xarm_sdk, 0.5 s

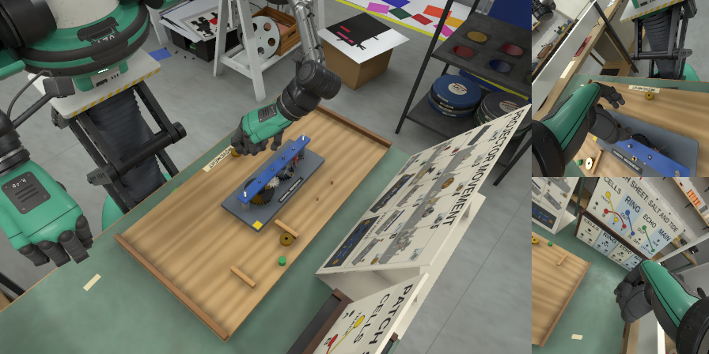R 531 -280 262, 0 0 -100, 100 0 0, 0, tips 21 44 80, 17 48 124, 6 44 75, -10 40 66, -22 38 59. L 475 113 110, -5 3 -100, 64 77 0, 47, tips 15 -15 124, 24 -77 125, 6 -78 125, -10 -40 66, -21 -39 60. Base. Camera 875 -282 724, -43 44 -79, 71 70 1
right.set_servo_cartesian([531.3, -280.0, 262.2, -179.9, -0.2, 90.1])
right.set_gripper_position(0)
right.move_thumb(21.1, 43.8, 80.4)
right.move_index(17.2, 47.5, 124.4)
right.move_middle(6.2, 43.8, 74.8)
right.move_ring(-10.1, 40.3, 66.2)
right.move_little(-21.9, 38.3, 59.5)
left.set_servo_cartesian([474.8, 112.7, 110.0, -179.8, -3.4, 140.1])
left.set_gripper_position(420)
left.move_thumb(14.9, -15.0, 124.4)
left.move_index(23.8, -77.0, 125.2)
left.move_middle(5.9, -77.8, 125.1)
left.move_ring(-9.6, -40.1, 66.0)
left.move_little(-21.4, -39.4, 59.6)
base.move(0.0, 0.0, 0.0)

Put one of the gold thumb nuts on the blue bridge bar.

right.set_servo_cartesian([531.5, -280.0, 262.7, -180.0, -0.2, 90.1])
right.move_thumb(21.4, 43.8, 80.5)
right.move_index(17.1, 47.4, 124.7)
right.move_middle(6.2, 43.8, 74.7)
right.move_ring(-10.1, 40.0, 66.5)
right.move_little(-21.7, 38.2, 60.0)
left.set_servo_cartesian([449.0, 115.3, 99.8, -179.7, -2.5, 182.2])
left.set_gripper_position(295)
left.move_thumb(15.3, -25.0, 123.4)
left.move_index(23.3, -69.1, 124.7)
left.move_middle(5.9, -69.7, 124.6)
left.move_ring(-9.6, -40.1, 65.1)
left.move_little(-21.3, -39.0, 59.2)
